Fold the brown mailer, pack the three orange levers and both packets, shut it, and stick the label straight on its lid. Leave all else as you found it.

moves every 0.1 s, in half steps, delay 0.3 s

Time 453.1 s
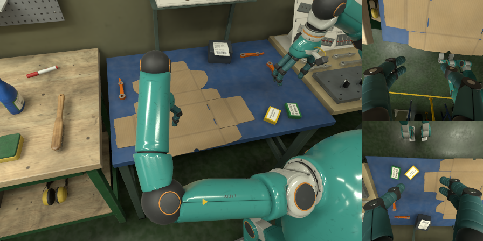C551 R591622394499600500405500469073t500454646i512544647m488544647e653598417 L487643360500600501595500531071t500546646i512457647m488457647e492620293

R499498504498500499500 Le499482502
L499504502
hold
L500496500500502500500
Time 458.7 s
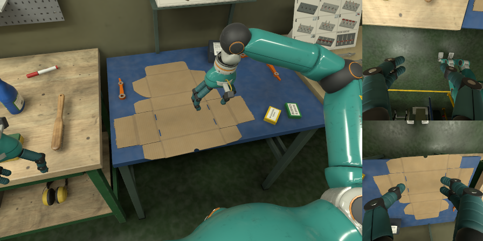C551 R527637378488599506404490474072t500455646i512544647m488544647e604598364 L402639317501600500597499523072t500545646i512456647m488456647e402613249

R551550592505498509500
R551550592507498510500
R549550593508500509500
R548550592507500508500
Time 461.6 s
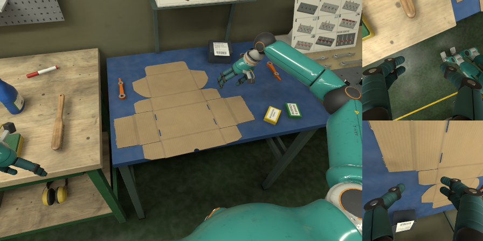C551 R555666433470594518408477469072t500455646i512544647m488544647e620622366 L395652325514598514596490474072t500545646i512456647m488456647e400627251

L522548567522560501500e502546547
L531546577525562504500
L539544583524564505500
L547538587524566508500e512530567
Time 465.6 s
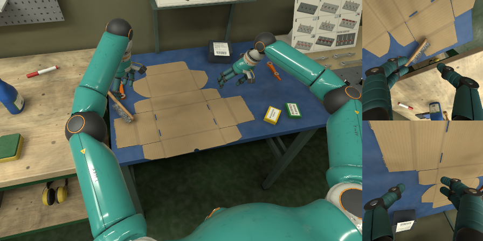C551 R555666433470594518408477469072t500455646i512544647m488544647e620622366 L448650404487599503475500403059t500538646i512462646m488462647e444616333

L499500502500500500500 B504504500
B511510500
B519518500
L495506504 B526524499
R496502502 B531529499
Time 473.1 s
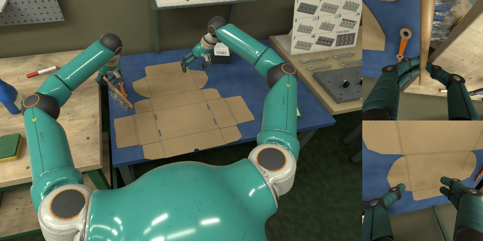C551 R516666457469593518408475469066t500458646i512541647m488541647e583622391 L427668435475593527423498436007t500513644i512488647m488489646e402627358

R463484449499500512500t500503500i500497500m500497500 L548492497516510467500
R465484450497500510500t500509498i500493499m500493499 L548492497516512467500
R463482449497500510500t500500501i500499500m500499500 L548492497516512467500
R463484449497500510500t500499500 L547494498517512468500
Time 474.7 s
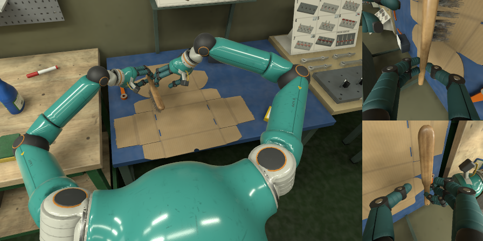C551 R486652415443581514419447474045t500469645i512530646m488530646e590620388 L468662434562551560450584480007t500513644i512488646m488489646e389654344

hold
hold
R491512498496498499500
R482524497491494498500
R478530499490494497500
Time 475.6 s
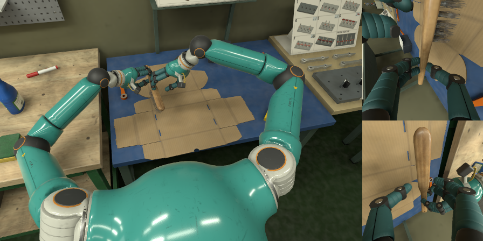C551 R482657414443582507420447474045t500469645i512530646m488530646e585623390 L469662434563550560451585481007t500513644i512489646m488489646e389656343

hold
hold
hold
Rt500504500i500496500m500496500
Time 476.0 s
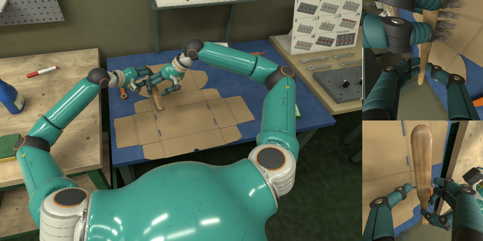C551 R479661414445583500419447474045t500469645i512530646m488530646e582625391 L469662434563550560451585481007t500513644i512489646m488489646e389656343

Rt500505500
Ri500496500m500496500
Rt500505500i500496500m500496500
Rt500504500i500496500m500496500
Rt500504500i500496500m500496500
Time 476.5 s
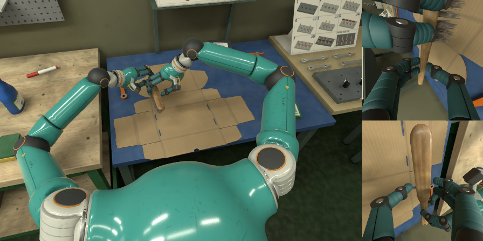C551 R479661414445583501419447474038t500472645i512527646m488527646e582625391 L469662434563550560451585481007t500513644i512489646m488489646e389656343

Rt500504500i500496500m500496500
Rt500504500i500496500m500496500
Rt500502500i500496500m500496500
Rt500504499i500498500m500498500
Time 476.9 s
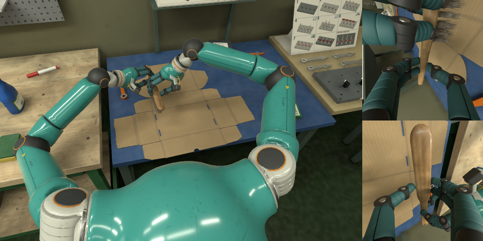C551 R479661414445583501419447474030t500476645i512524646m488524646e582625391 L469662434563550560451585481007t500513644i512489646m488489646e389656343

Rt500512495i500492497m500492497
Rt500520492i500486495m500486495
Rt500521491i500484494m500484494
hold
Rm500484495
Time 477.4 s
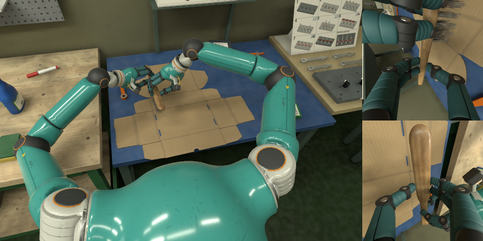C551 R479661414445583501419447474025t500479645i512521646m488522646e582625391 L469662434563550560451585481007t500513644i512489646m488489646e389656343

Ri500484495
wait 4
L500500500500500500500t500488495i500511496m500510496
Lt500499500i500501500m500501500
Lt500501500i500499500m500499500
R500500500500498500500 Lt500502500i500497500m500497500
Lt500503499i500496499m500496499
R500498500 Lt500508500i500491500m500491500
Lt500512500i500489500m500488500
Lt500510501
Lt500505500
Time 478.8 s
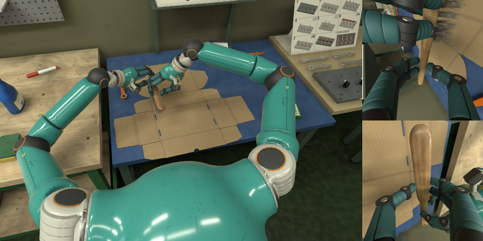C551 R479661414445583500420447473024t500480645i512521646m488521646e582625391 L469662434563550560451585481015t500517645i512485646m488485646e389656343

hold
hold
Li500499500
hold
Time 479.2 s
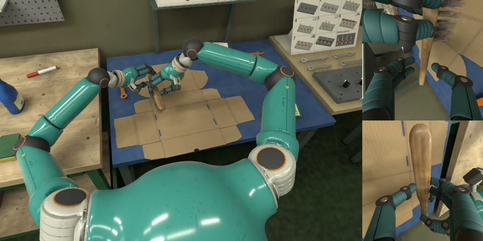C551 R479661414445583500420447473024t500480645i512521646m488521646e582625391 L469662434563550560451585481035t500527645i512475646m488474646e389656343

hold
L492494491
L477482477
L466474466
L461472462499500502500
L454476457497502508500
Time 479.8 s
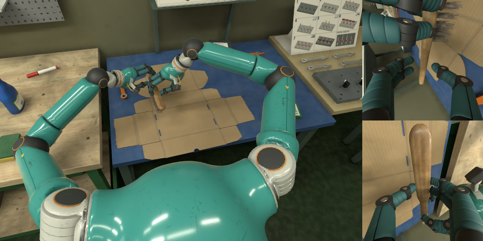C551 R479661414445583500420447473024t500480645i512521646m488521646e582625391 L468661432563550560451585481036t500527645i512474647m488474646e388656343

L446478449495504514500e456458461
R492500497500506493500 L439484438490506523500
R477498490502514481500 L436488433486508527500
R465496486504520472500 L432490428484508531500
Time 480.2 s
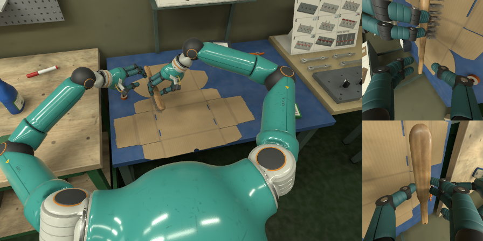C551 R479661414445583500420447473024t500480645i512521646m488521646e582625391 L457655422561554558446582480036t500527645i512474647m488474646e378649334

R463496486503522470500 L429494428484508533500
R464496488503522470500 L431494429484508533500
R467498487503522470500 L434492429483508532500
R465498486503522470500 L432492428483508532500
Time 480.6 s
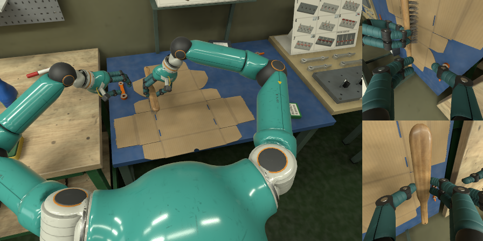C551 R475661412458590507410460482024t500480645i512521646m488521646e574620393 L444653408551570550431568476036t500527645i512474647m488474646e372641327

R464498488503522470500 L429494428484508533500
R464498488503522470500 L431494429484508533500
R464498488505522471500 L432494428484506533500
R473498489504518478500 L434494429483506532500
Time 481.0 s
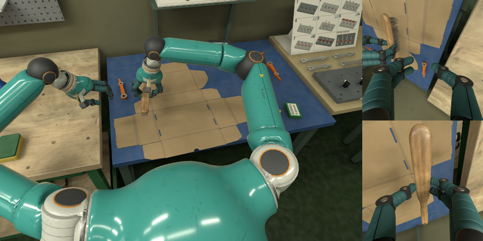C551 R467661409484598514401484498024t500480645i512521646m488521646e550612393 L428652391533587537414544474036t500527645i512474647m488474646e366628314

R488498493 L434494429483508532500
R498500499500502497500 L434494429484508533500
L434496429484506533500
L447496444488504526500
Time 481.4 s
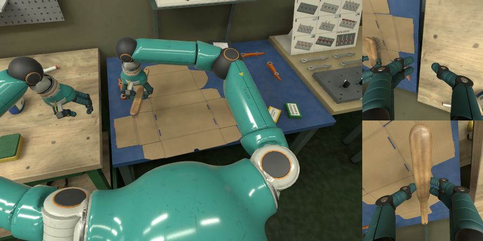C551 R462661407502598517401500510024t500480645i512521646m488521646e536609390 L414651377515595527406522474036t500527645i512474647m488474646e364622306

L475498473493502512500
hold
hold
hold
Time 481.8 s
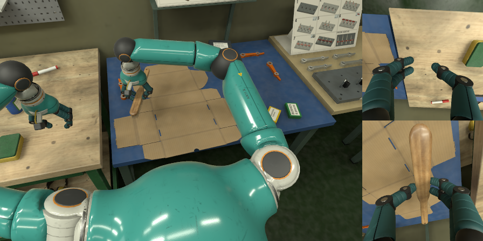C551 R462661407502599517401500510024t500480645i512521646m488521646e535609390 L402650363496598517403500477036t500527645i512474647m488474646e363614295

hold
hold
R498498499 L500500500
hold
hold
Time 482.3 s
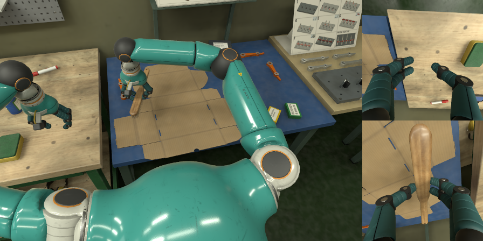C551 R462661407502599517401500510024t500480645i512521646m488521646e535609390 L402650363496598517403500477036t500527645i512474647m488474646e363614295

R501498498
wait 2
B500503506
B501510515
B503518526
B504524534
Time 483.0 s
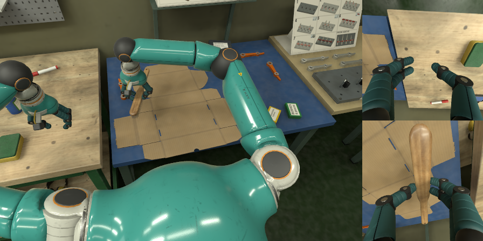C551 R461661407502599517400500510024t500480645i512521646m488521646e534608390 L402650363496598517403500477036t500527645i512474647m488474646e363614294

B504529542
B504532547
Rt500519493i500484494m500484494 B504534550
B504534550
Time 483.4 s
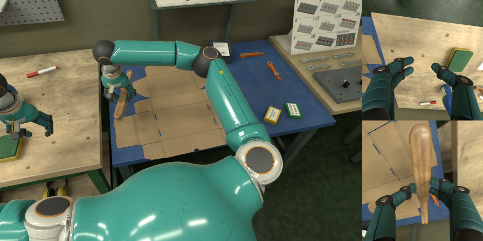C551 R443661402500599517400500502024t500480645i512521646m488521646e521608391 L387650354495598517405500469036t500527645i512474647m488474646e356614285

B503533548
B503529543
B503524535
B503518527
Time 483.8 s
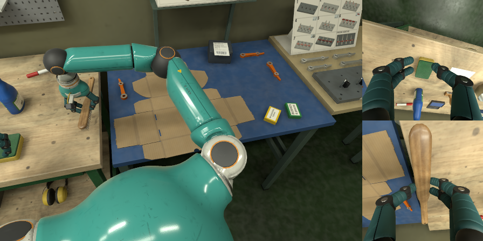C551 R408661388498599517401500485024t500479645i512521646m488521646e483608389 L361650331492598515411500454036t500527645i512474647m488474646e340614255

B502511517
hold
hold
R504502501 B500500500
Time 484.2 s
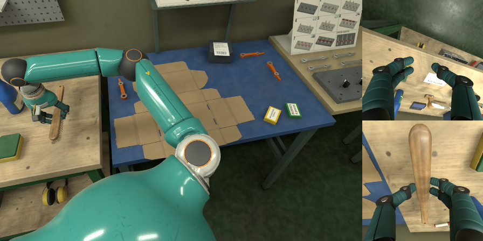C551 R391661379497599517403500477024t500479645i512521646m488521646e468608387 L349650318491598515415500447036t500527645i512474647m488474646e335614242

R502518501
R498536499
R500544500
R504540501
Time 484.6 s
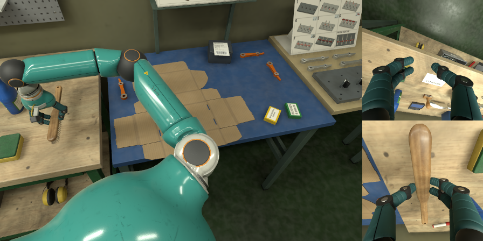C551 R391661378496599517403500477024t500479645i512521646m488521646e466608386 L349650317490598515416500446036t500527645i512474647m488474646e335614240

R503526500
hold
hold
hold
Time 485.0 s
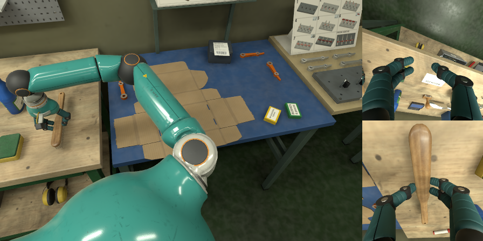C551 R391670378496599517403500477024t500479645i512521646m488521646e466613388 L349650317491598515416500446036t500527645i512474647m488474646e335614240

hold
hold
R500500503
hold
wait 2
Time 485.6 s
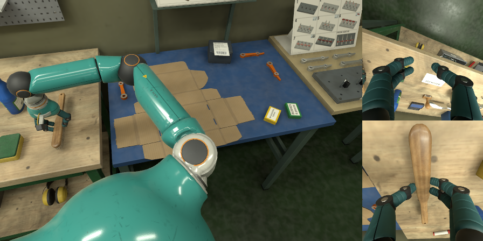C551 R391670378496599517403500477024t500479645i512521646m488521646e466614388 L349650317491598515416500446036t500527645i512474647m488474646e335614240

R500502500
R500504500
R500506500
R500508500
R500508500
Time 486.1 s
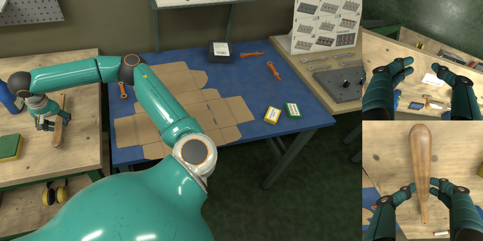C551 R391671378496599517403500477024t500479645i512521646m488521646e466614388 L349650317491598515416500446036t500527645i512474647m488474646e335614240

R500500500
hold
hold
hold
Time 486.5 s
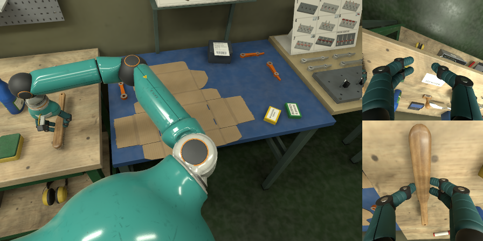C551 R391672378496598517403500477024t500479645i512520646m488520646e466615388 L349650317491598515416500446036t500527645i512474647m488474646e335614240

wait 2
Rt500518493i500486495m500486495
R501502498t500508497i500494498m500494498
Rt500499500i500501500m500501500
R500502500t500498500i500502500m500502500
Rt500497500i500503500m500503500
R500498500t500497500i500504500m500504500
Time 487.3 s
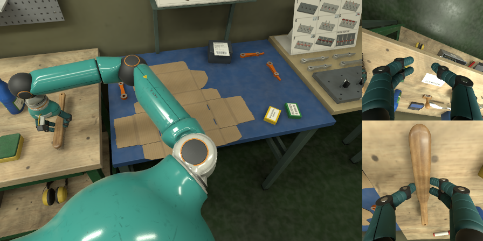C551 R391672378496598517403500477025t500479645i512521646m488521646e466615388 L349650317491598515416500446036t500527645i512474647m488474646e335614240

R500484500t500490500i500509501m500510501
R498466499t500483500i500517501m500517501
R500454497t500481500i500519501m500518501
R500446493i500514500m500514500
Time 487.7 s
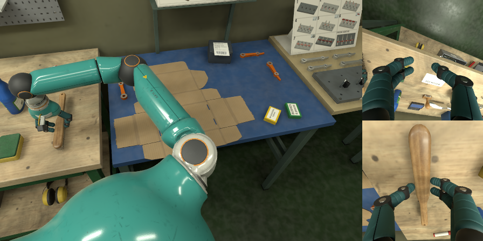C551 R391671378496599517403500477032t500475645i512524646m488524646e466615388 L349650317491598515416500446036t500527645i512474647m488474646e335614240

R503438490
R504438488
R503458490
hold
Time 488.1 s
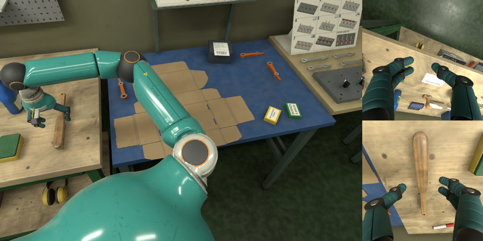C551 R391661377496599517403500477069t500456646i512542647m488542647e466610387 L349650317491598515416500446036t500527645i512474647m488474646e335614240

hold
hold
hold
R500500500
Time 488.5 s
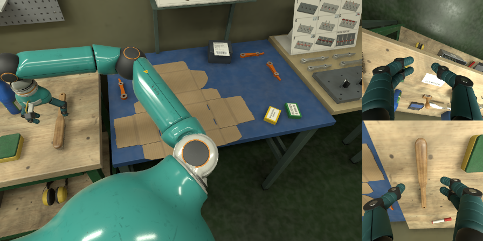C551 R392654376496599517403500477072t500455646i512544647m488544647e466606386 L349650317491598515416500446036t500527645i512474647m488474646e335614240

B498497498
B495493494
B491488490
B487483486
B483479482
B480475479
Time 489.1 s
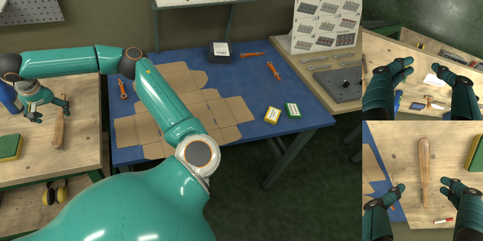C551 R396654377497599517402500478072t500455646i512544647m488544647e471606386 L352650319491598515415500448036t500527645i512474647m488474646e337614242

B477471476
B475468473
B473467471
B472465470
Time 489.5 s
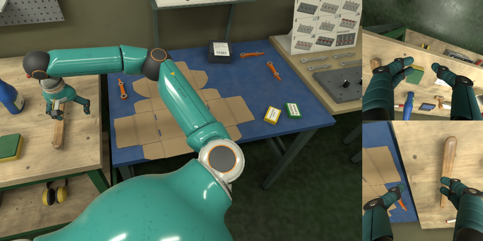C551 R413654379497599517401500483072t500455646i512544647m488544647e484606385 L366650324492598515412500452036t500527645i512474647m488474646e345614247

B471464469
B471463469
B471463469
B472465470
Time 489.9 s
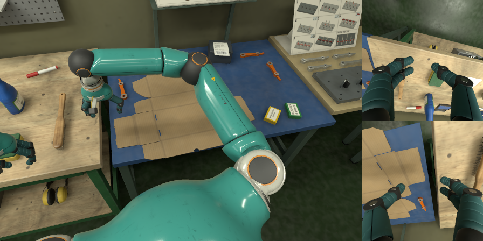C551 R445654382499599517400500493072t500455646i512544647m488544647e519606380 L393650331493598516408500461036t500527645i512474647m488474646e366614258

B473467471
B475469474
B477471476
B480475479
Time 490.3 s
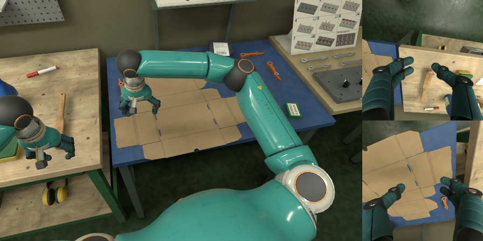C551 R471654382500599517400500501072t500455646i512544647m488544647e542606374 L415650335494598516405500468036t500527645i512474647m488474646e380614263

B484479482
B487484486
B491488490
B495493494
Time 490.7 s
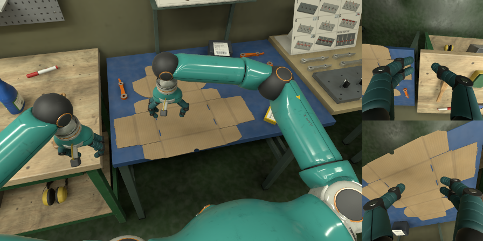C551 R494654380501599517400500508072t500455646i512544647m488544647e565606367 L435650337495598517403500475036t500527645i512474647m488474646e396614268

hold
hold
hold
hold
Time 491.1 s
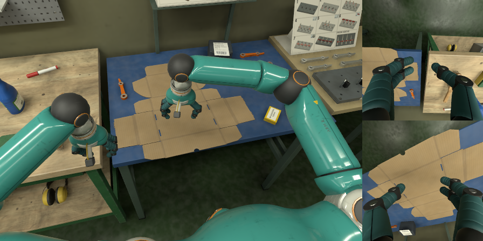C551 R502654379502599517401500511072t500455646i512544647m488544647e575606363 L442650338496598517403500478036t500527645i512474647m488474646e402614270

hold
R531506529502494504500 L506508538502500497500t500507500i500493500m500494500
R559514561502486507500 L513518575505500494500t500515500i500485500m500485500
R576518578503484510500 L519524593505502491500t500518500i500482500m500482500
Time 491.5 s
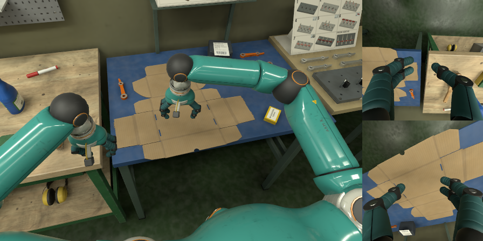C551 R502654379502599517401500511072t500455646i512544647m488544647e575606363 L442650338496598517403500478036t500527645i512474647m488474646e402614270

R576518576501484511500 L518522592506500492500
R572516570503484510500 L516522588506500492500t500507500i500493500m500493500
R570514569503484510500e580516501 L516522588506500492500
R572516573503484510500 L515524589506500492500
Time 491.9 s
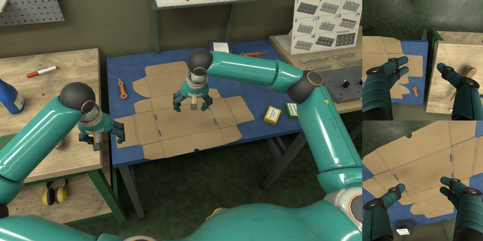C551 R514657391495598519400494502072t500455646i512544647m488544647e587609367 L444653353501598520403506478064t500541645i512460647m488460646e403622282

R574518574504484508500 L515522589508502493500
R575518573504484508500 L516522591508502493500
R572514570503484510500 L516520588508500493500
R571514572503484510500 L516522588506500492500
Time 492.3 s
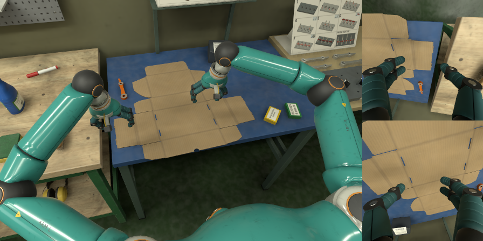C551 R531661409484597519402487488072t500455646i512544647m488544647e608615367 L448659375508597524403513479072t500545645i512456647m488456646e410631301

R571516572503484510500 L515522589506500492500
R572518573503484510500e528516494 L516522591508500493500
R569516568504484508500 L515520582508500493500
R543508543504490505500 L508512552
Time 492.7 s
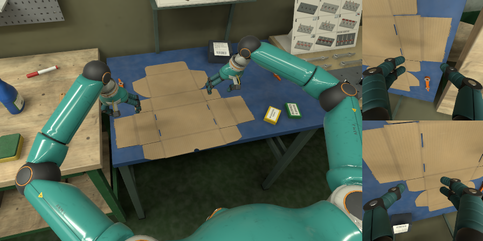C551 R544664422476595519405481477072t500455646i512544647m488544647e615619366 L450663392513595527404519480072t500545645i512456647m488456646e416634310

R513504515 L503504520
hold
hold
hold
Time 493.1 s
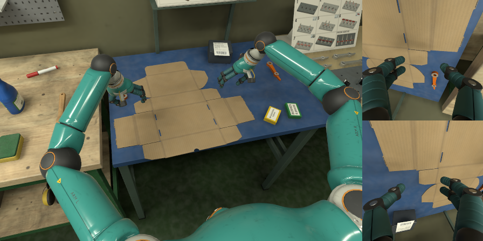C551 R556666434469594517408476468072t500455646i512544647m488544647e619622366 L453667406517594530405523480072t500545645i512456647m488456646e425636320

hold
R491544521504500501500 L493544522
R487586540509500502500 L487584540
R488594539507500500500 L488594539
R492566524506500502500 L492568524
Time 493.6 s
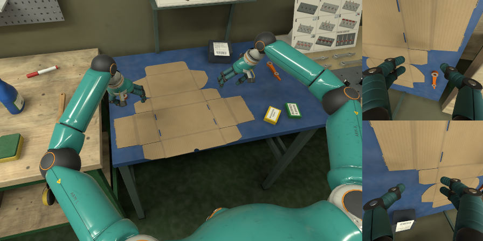C551 R555666434470594518408476468072t500455646i512544647m488544647e619622366 L453667406516594531405523480072t500545645i512456647m488456646e425636320

R497548508 L497550508
R500538500 L500538500e496514495
R500522500e503504500 L500522500
R500512500
